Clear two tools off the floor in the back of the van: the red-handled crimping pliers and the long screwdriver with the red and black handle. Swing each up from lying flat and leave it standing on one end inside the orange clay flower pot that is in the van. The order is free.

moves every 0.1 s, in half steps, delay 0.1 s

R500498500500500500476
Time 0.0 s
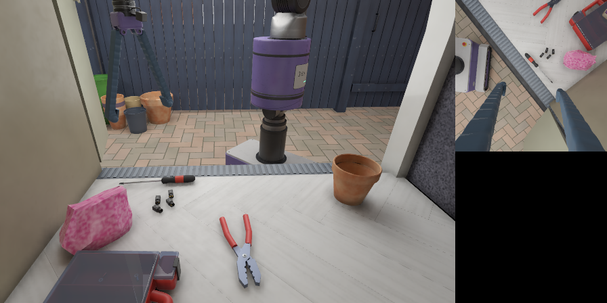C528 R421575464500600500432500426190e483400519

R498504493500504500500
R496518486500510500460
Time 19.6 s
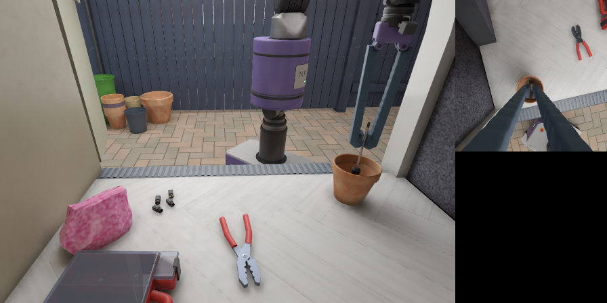C528 R598582417500600500405500530005e588392485

R500508503
R500508503
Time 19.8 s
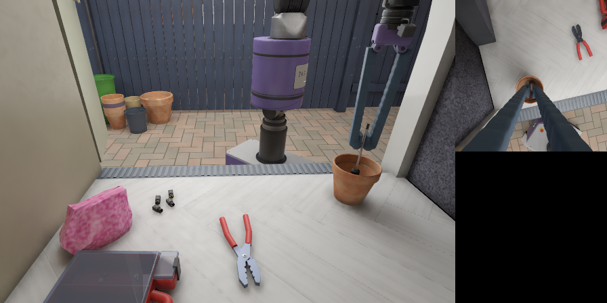C528 R597583417500600499405500530005e588393485

R499496502
hold
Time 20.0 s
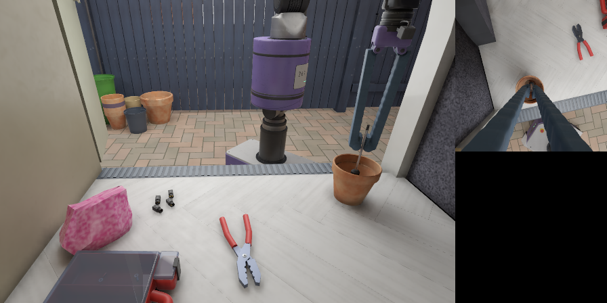C528 R598584417500600499405500530005e588393484

hold
hold
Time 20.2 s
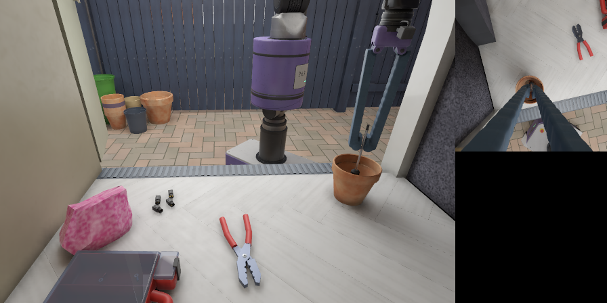C528 R597584417500600499405500530005e588393485

hold
hold
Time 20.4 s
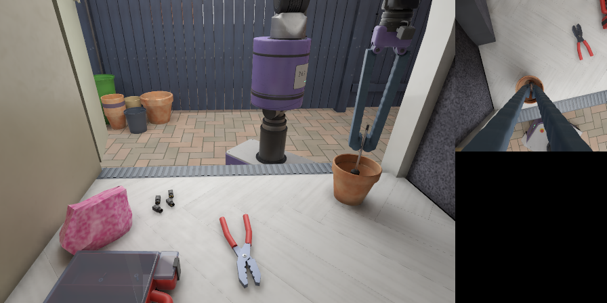C528 R597584417500600499405500530005e588393484

R494498474
R484502447
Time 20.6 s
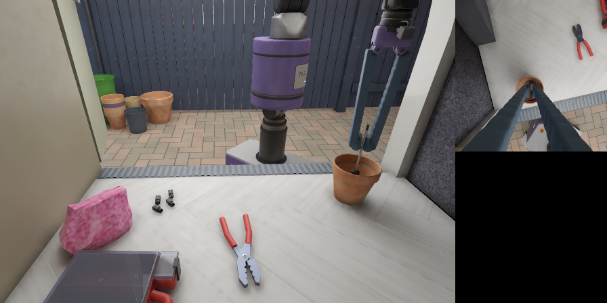C528 R597584417500600499405500530005e588393484

R481508442
R483510455
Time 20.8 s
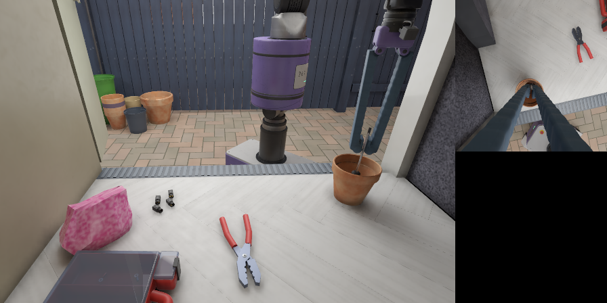C528 R596584411500600499405500530005e587396482

R489508475
R494502492
